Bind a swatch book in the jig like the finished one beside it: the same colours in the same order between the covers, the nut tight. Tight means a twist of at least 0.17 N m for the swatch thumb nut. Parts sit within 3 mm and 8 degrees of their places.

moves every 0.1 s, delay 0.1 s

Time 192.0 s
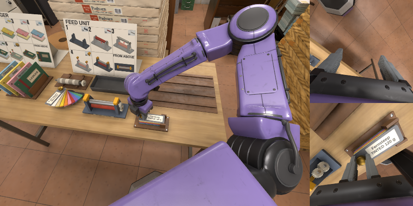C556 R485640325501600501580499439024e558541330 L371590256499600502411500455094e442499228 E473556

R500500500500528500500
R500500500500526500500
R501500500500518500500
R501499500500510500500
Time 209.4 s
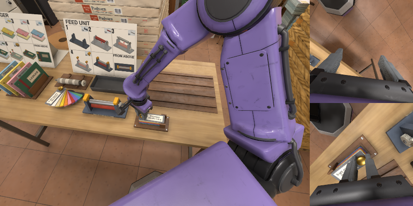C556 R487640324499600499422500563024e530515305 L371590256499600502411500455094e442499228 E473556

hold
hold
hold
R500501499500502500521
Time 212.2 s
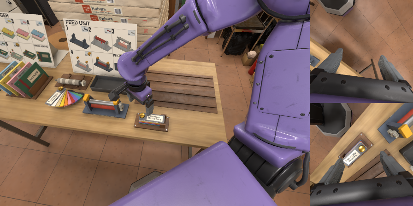C556 R487617323498600500426499567094e543505296 L371590256499600502411500455094e442499228 E473556

hold
R500498500
hold
hold
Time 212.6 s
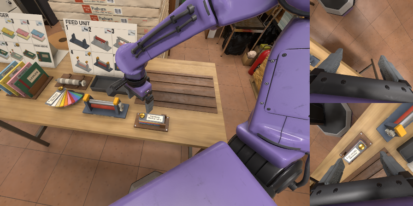C556 R487613323499600499426499567094e545504295 L371590256499600502411500455094e442499228 E473556

hold
hold
hold
hold
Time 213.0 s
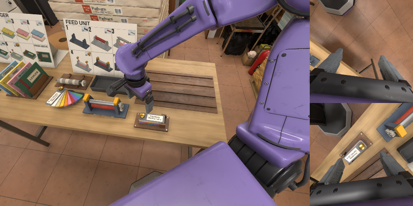C556 R487613323499600499426499567094e545504295 L371590256499600502411500455094e442499228 E473556

hold
hold
hold
hold
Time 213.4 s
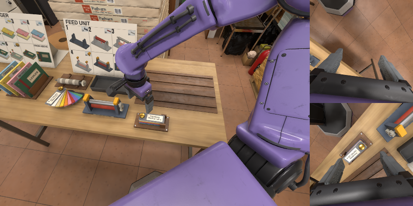C556 R487613323499600499426500567094e545504295 L371590256499600502411500455094e442499228 E473556

done
